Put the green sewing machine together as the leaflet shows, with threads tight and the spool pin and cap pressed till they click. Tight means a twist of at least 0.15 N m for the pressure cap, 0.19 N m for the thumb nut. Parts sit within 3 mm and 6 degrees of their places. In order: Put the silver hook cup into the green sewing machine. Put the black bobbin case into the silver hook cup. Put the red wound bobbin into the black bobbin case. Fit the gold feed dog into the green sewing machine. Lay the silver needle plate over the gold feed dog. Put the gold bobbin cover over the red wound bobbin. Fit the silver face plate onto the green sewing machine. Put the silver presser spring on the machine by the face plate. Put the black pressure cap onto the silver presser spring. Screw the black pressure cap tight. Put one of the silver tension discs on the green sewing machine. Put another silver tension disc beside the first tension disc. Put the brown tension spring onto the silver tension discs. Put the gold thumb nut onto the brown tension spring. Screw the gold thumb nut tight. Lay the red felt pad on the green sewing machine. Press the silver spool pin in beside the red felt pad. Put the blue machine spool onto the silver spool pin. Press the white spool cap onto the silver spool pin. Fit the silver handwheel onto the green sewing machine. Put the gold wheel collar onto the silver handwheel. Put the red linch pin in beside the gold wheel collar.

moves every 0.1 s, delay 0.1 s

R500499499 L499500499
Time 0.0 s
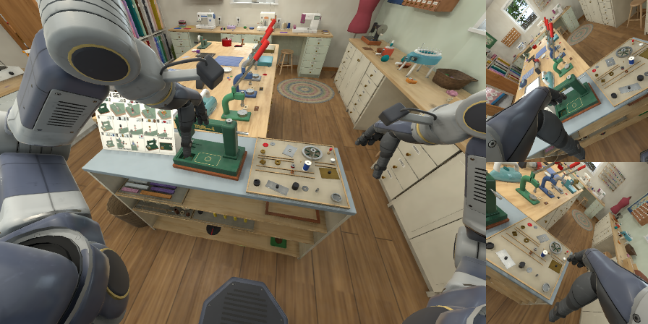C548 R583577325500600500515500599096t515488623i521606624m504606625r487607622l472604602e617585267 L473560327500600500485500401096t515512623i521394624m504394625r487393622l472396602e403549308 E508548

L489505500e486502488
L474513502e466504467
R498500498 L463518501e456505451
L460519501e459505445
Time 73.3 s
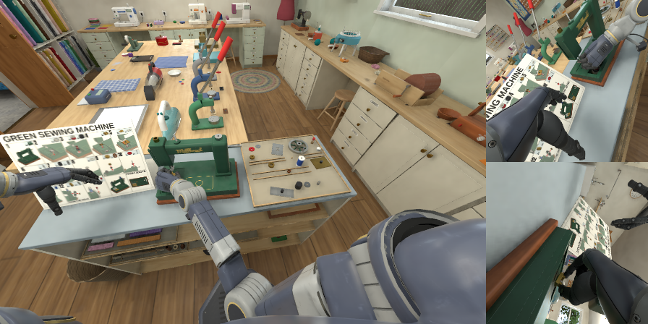C549 R428638351487543589401497487006t514531624i515561626m507544567r490542559l478540554e506620249 L374613313500600500455500411096t515512623i521394624m504394625r487393622l472396602e384599229 E489550

hold
R501500501t502505499e494496499
R501500502i501494498e493495499
R501501502r500500499e494496501
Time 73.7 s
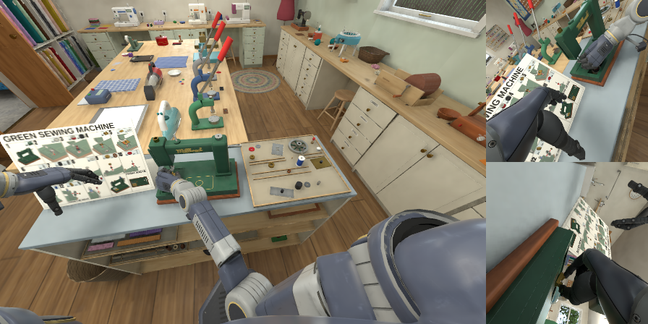C549 R428639351487543589401497487006t514531624i516561626m507544567r490542560l478540554e506620249 L374613313500600500455500411096t515512623i521394624m504394625r487393622l472396602e384599229 E489550

R500502502t503506498i501493498m500500499e495496501
Rt503507498
Rt502506499i501492498r500500499l500501499
Rt502506499i501492497m500500498r500501498l500501498
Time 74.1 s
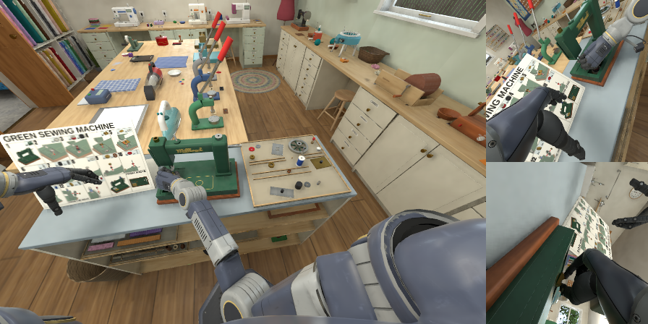C549 R427639352487543590401497487002t513534623i516558625m507544567r490542559l478540554e504618249 L374613313500600500455500411096t515512623i521394624m504394625r487393622l472396602e384599229 E489550

Rt503506499i501491497m500501498
Rt503506499i501490497m500501497r500501498l500501498
hold
hold
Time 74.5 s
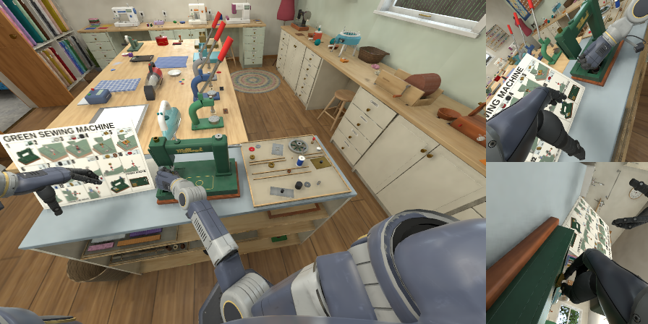C549 R427639352487543589401497487000t512537623i516557625m507545564r490543557l478541552e504618249 L374613313500600500455500411096t515512623i521394624m504394625r487393622l472396602e384599229 E489550

Rt504500499i501497498m500500502r500499501l501499501
Rt503493501i500506500m500500504r500498504l500499503
Rt503488501i499512500m500499506r500498508l500498504
Rt503487502i499513501m499499508
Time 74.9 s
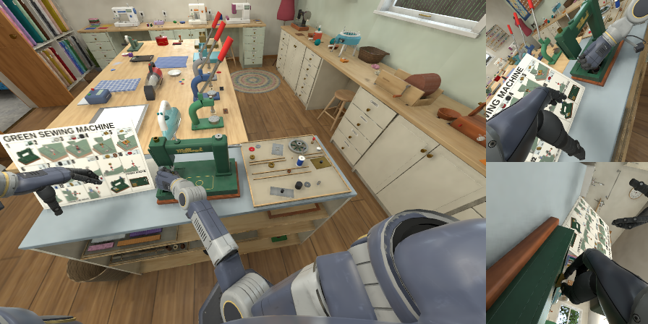C549 R427639352487543589401497487005t512533623i516562625m507545567r490541561l478541554e504618249 L374613313500600500455500411096t515512623i521394624m504394625r487393622l472396602e384599229 E489550

Rt504489501l500500502
R501499499500500500500t501495500i499503500m500499504r500500502l501500502
Rt500499500m500500502r500500502
Rt499501500i500499500l500500502
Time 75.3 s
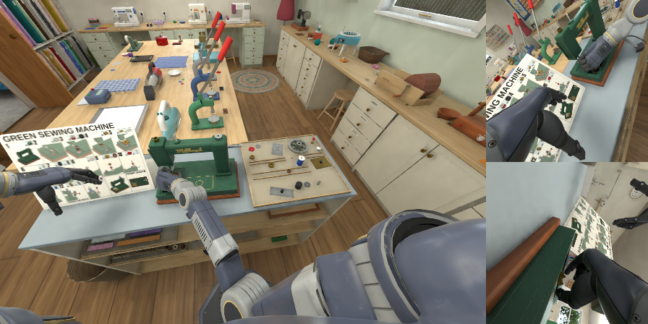C549 R427639352487543589401497487019t516523624i515570625m506544573r490541565l478540556e504618249 L374613313500600500455500411096t515512623i521394624m504394625r487393622l472396602e384599229 E489550

Rl500500502
hold
Rl501499502
hold
R502498499
R502497496
R502497493
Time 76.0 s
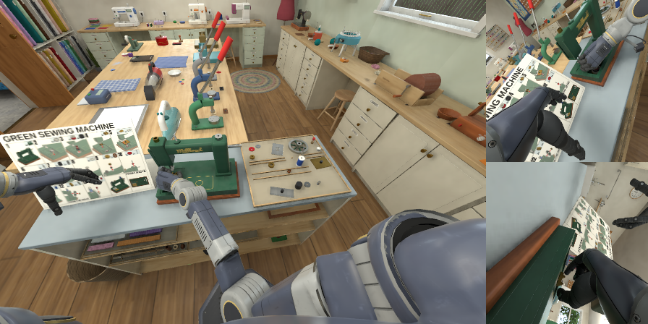C549 R428639352487543589401497487018t515524624i515569626m506544574r490541566l479539560e504618248 L374613313500600500455500411096t515512623i521394624m504394625r487393622l472396602e384599229 E489550

R503495486
R503494481
R502496487
hold
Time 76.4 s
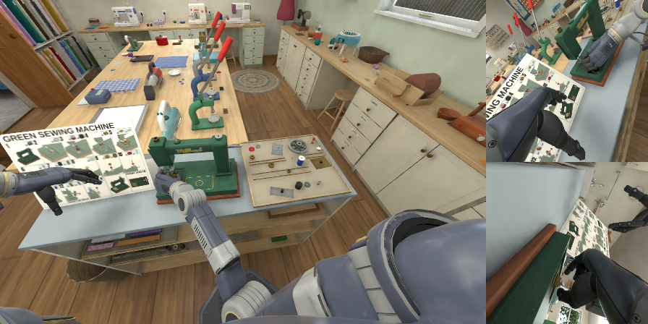C549 R428637347487543589401497486018t515524624i515569626m506544574r490541566l479539560e505618244 L374613313500600500455500411096t515512623i521394624m504394625r487393622l472396602e384599229 E489550

R501499500
hold
hold
hold
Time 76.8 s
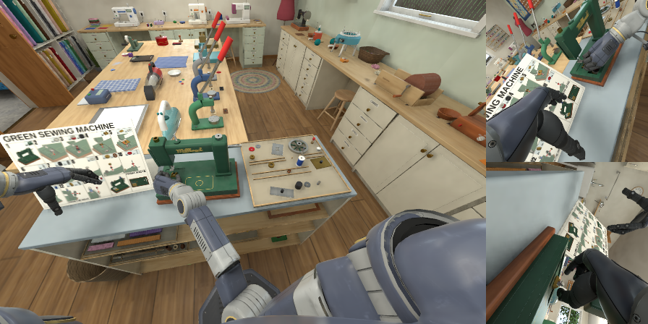C549 R428637346487543589401497487018t515524624i515569626m506544574r490541566l479539560e505618243 L374613313500600500455500411096t515512623i521394624m504394625r487393622l472396602e384599229 E489550

hold
hold
R501502500t500505500i500495500
R500505500
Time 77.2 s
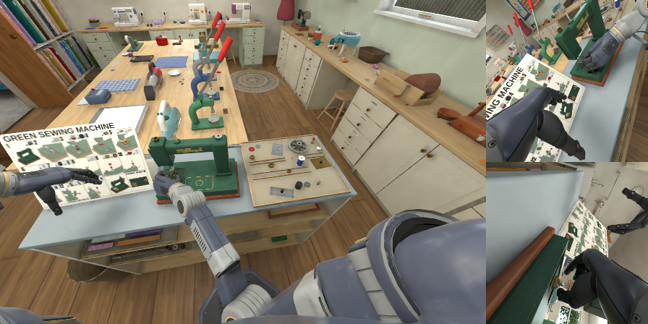C549 R428637346487543589401497487018t515524624i515569626m506544574r490541566l479539560e505618243 L374613313500600500455500411096t515512623i521394624m504394625r487393622l472396602e384599229 E489550

R500505500i500495500
R500504500t500504500i500494500
R501502500t500504500i500495500
R501501500i500494500
